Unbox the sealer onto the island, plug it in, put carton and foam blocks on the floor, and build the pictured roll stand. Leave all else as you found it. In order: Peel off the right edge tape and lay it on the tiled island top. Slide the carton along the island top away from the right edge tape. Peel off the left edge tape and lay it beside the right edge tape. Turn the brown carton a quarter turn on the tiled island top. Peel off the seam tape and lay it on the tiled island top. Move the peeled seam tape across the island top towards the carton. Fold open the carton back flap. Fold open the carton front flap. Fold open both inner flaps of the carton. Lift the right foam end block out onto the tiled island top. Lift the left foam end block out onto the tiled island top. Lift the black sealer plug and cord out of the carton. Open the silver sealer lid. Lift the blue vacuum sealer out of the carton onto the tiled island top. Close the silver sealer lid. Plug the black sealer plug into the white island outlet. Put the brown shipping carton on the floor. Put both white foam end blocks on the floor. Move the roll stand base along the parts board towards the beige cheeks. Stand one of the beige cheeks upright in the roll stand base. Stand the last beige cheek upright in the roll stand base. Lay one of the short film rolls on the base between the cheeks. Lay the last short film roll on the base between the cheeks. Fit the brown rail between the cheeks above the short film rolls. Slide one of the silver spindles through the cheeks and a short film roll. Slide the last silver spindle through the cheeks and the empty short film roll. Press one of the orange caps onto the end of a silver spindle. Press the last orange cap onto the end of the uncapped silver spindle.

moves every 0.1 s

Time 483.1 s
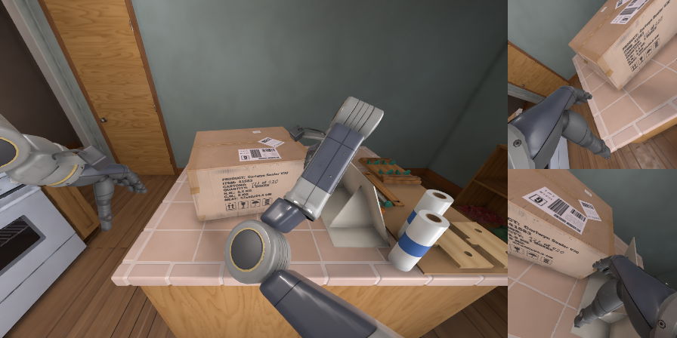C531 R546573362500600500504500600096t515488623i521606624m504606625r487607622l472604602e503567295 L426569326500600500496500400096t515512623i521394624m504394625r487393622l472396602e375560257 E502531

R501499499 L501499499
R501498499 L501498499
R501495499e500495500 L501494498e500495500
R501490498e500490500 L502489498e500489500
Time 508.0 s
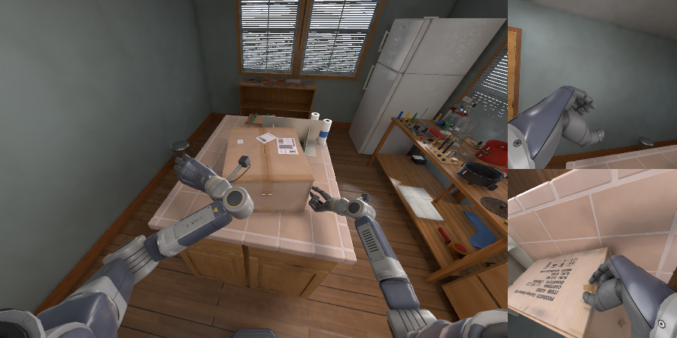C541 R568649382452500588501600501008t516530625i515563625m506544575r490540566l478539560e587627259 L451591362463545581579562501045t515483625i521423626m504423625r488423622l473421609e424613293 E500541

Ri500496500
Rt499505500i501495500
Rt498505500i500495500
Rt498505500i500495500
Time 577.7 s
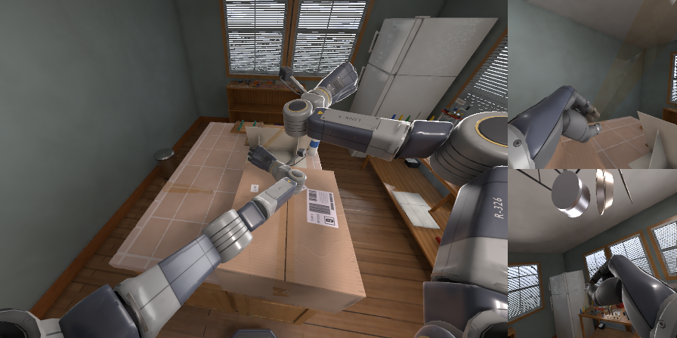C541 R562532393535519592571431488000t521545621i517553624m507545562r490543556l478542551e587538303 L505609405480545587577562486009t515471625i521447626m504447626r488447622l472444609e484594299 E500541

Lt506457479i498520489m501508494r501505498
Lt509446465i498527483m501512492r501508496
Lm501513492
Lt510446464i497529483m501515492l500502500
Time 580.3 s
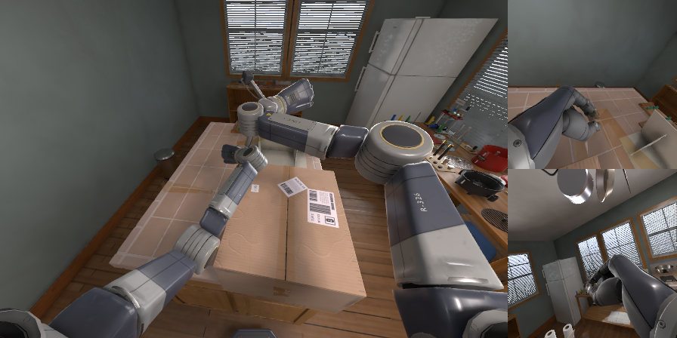C541 R537545398537530588582444485000t518546621i516555624m507545562r490543556l478542551e561547315 L479611410515558580598500481004t514469624i521450625m507449624r487448621l473451609e463610298 E500541

R474521503498501507500 L470513504497499480500
R473524503498502507500 L470516504496499479500
R473525503499502507500 L471517505496499479500
R474523503499501506500 L472515504496498480500
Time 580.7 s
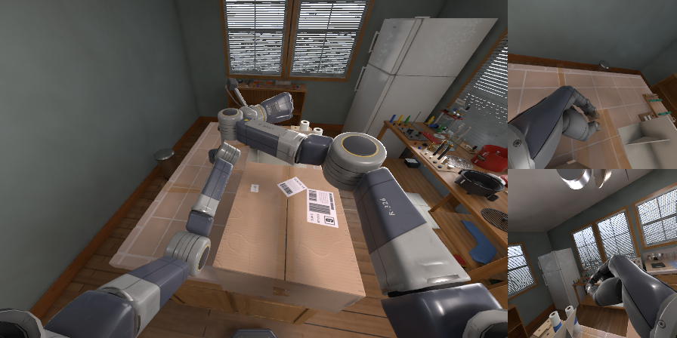C541 R525556400536536586587453484000t518546621i516555624m507545562r490543556l478542551e547554317 L466618412533554577593469482004t514469624i521451625m507449624r487448621l473451609e457613297 E500541

R480513502499500504500 L479508502498498486500t512445462i497526485m498514492r502509496
R487502500 L487500501499499493500
R492496499t500537473i511451458 L492495500499499497500m499513493
R493495499 L491492500499498498500i497528484m501512494r501508496
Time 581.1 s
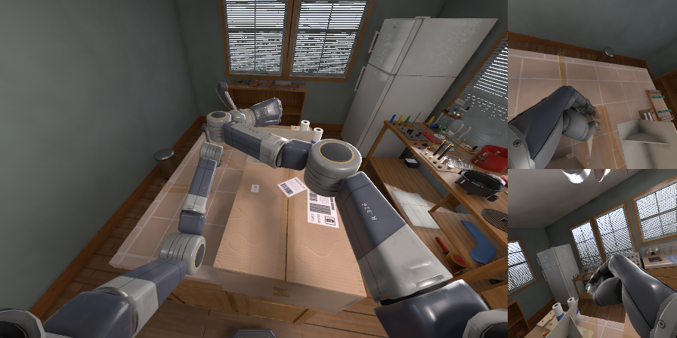C541 R518560401535538586588456484000t518546621i516555624m507545562r490543556l478542551e538556315 L460620413541551576587455483004t514468624i521449626m503449625r488449621l473451609e455613297 E500541

R491494499 L488490501
R488494499 L488492501499499499500t507454468i496533481m502515492r500504498
R488494500 L490495500499500498500t504461475i496532481m501513493r500501500
R490494500 L491494500500500498500t503467482i497530484m501511494r500500501
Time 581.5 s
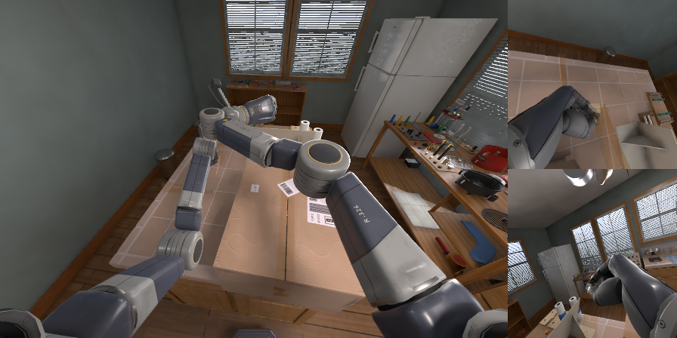C541 R513557402535538586588456484000t518546621i516555624m507545562r490543556l478542551e532556314 L455617414542550576586452484000t517458622i521449626m504452624r488453620l473451609e453611299 E500541

R492495500 L492493500500500498500i497527486m501509495
R494495500 L494493500500500498500i497526486r500501500
R497497499 L497495499
hold
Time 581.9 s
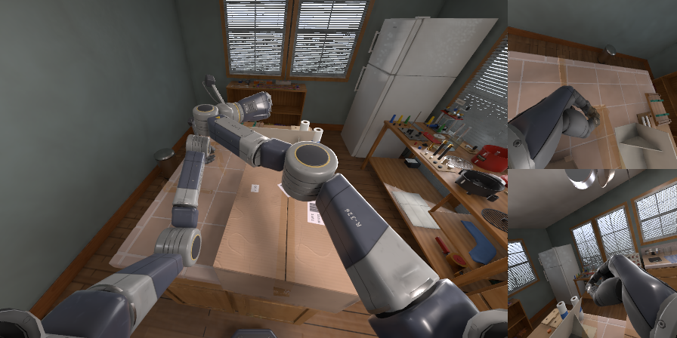C541 R510556403535538586588456484000t518546621i517555624m507545562r490543556l478542551e526555312 L452615415543549576585450484000t517460623i521450626m508451625r488453621l473451609e452610300 E500541

Lt503465480m497510494r500502499
hold
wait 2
L502499498m497511493r501502499
hold
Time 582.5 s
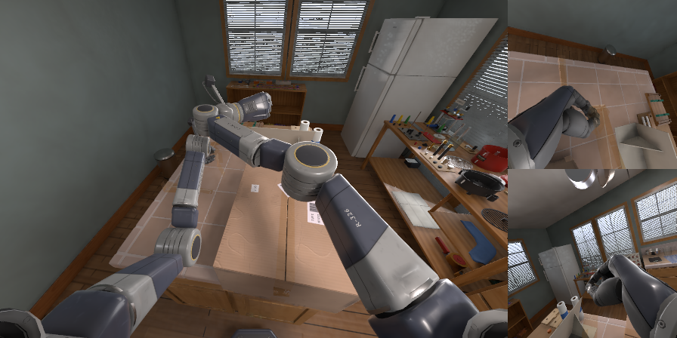C541 R510556403534538586588456484000t518546621i517555624m507545562r490543556l478542551e526555312 L452615414543549576585450484000t517460623i521450626m507452625r488453620l473451609e452610300 E500541

L502499498
hold
Lm500510494
L501499499
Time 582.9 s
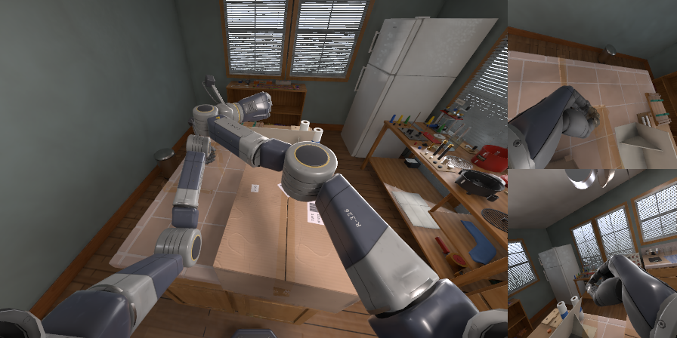C541 R510556403534538586588456484000t518546621i517555624m507545562r490543556l478542551e526555312 L452615414543549576585450484000t516459623i521450626m504452625r488453620l473451609e452610300 E500541

R503502497500500502500 Lt504464479m501509495r500501500
R506510497500500505500 Lm503507496
R509519497499500508500
R512527496499501511500t501537474i512451458e516508504 Lm502508495r501503499
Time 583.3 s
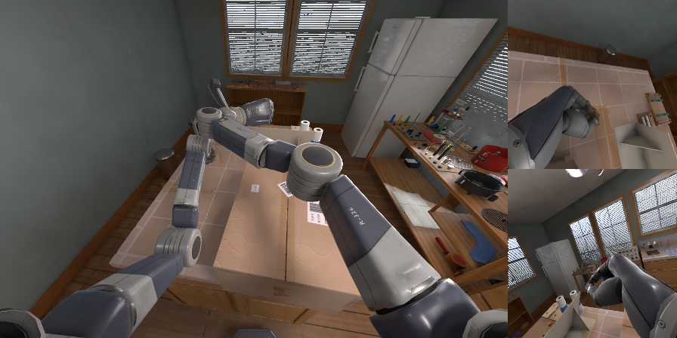C541 R511561402532540586591462484000t518546621i517555624m507545562r490543556l478542551e529557313 L453615415543549576585450484000t516459623i521450626m505451625r488453621l473451609e452610300 E500541

R514532496500501513500e517511506 Lm500510494
R515533496500500514500e521513507
R514533496499500514500e519513506
R512534496498500514500e519516503 Lt504462477i497527485r500502499
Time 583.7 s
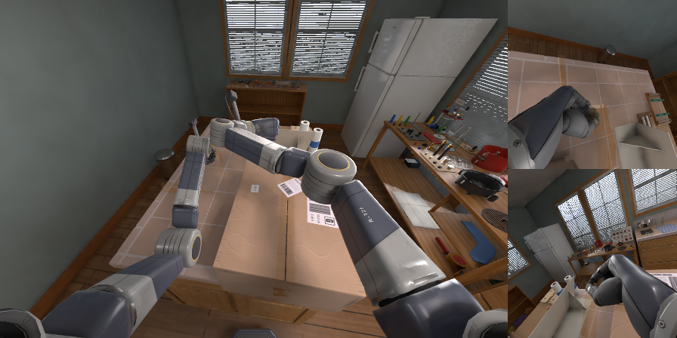C541 R517578401523547585597484483000t518546621i516555624m507545562r490543556l478542551e539562316 L452615414543549576585450484000t516459623i521450626m504452625r488453621l473451609e452610300 E500541

R510531497498500514500e517514502 Lt506458473i496530483m501511494r500503498
R508526498498500512500 Lt507455468i496532481m502512493r500504498
R506524497497500510500 Lt507453465i496534479m501514491
R505522497496499510500 Lr501504498
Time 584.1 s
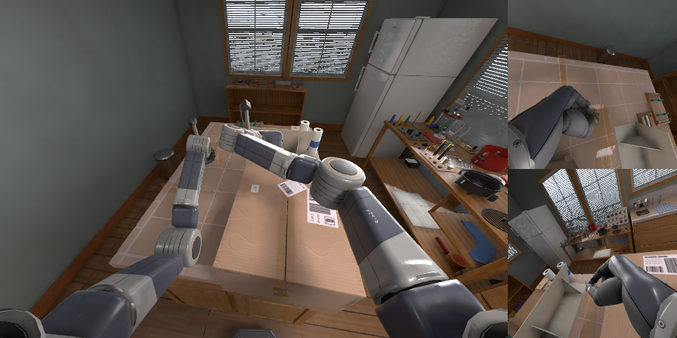C541 R520590401514553584599501483000t518546621i516555624m507545562r490543556l478542551e546568316 L452615414543549576585450484000t516459623i521450626m503452624r488453621l473451609e452610300 E500541

R505523498496499511500 Lm502512492
R504523499496499511500
R504523499496499511500
R504523498496499511500 Lt507455468i496533480m502511494r501503499
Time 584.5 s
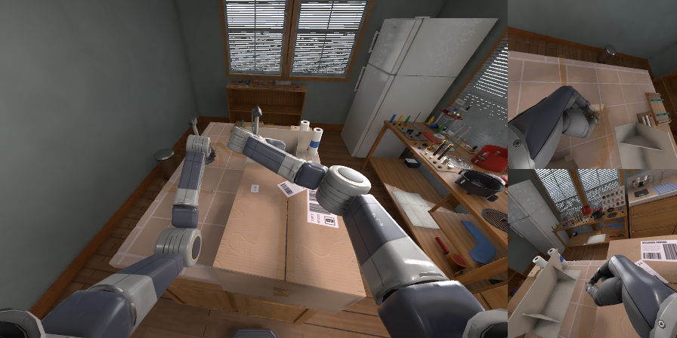C541 R521601401503559581597517484000t518546621i516555624m507545562r490543556l478542551e551574316 L452615414543549575585450484000t516459623i521450626m503452624r488454620l473451609e452610300 E500541

R504523498496499510500e509509499 Lt505460474i496529483m502509495r500502499
R504523498496499510500e509508499 Lt503465480i497526486m501508496r500501500
R504520498496499510500 L500499498500499500500m500509495
R503517498497499508500
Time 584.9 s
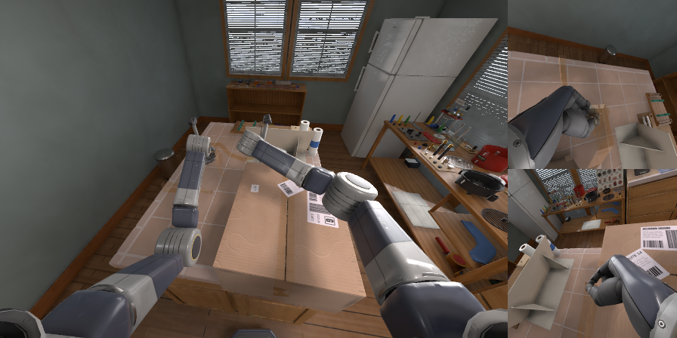C541 R522610401494563578594530483000t518546621i516555624m507545562r490543556l478542551e556578315 L452615414543550576585450485000t516459623i521450626m502452625r488453621l473451609e452610300 E500541

R502513499498499506500t500522488i507468482 L501499499m503507496r500502499
R501506499t500502499i501497499
Rt500499500i500502500
Rt500499499i500504500 Lm500509495r501503499
